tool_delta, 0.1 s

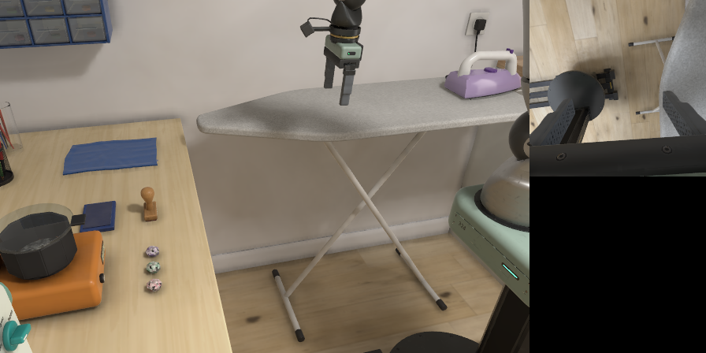R 174 359 981, -4 100 0, -20 -1 98, 102. Base. Camera 1401, 0 52 85, 100 -1 0

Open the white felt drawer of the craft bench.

R518462530500504505497 B500500500
